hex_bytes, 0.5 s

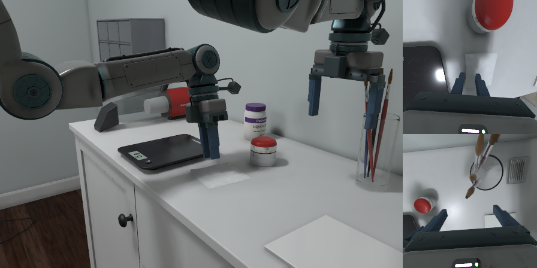R 264 166 634, 0 100 0, 58 0 -82, 110. L 21 280 737, 11 97 -22, 44 -25 -86, 26. Camera 320, 0 30 95, 100 1 0

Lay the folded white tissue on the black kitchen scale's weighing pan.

7FF8048008008008000007FB8117D8A258157E9C45
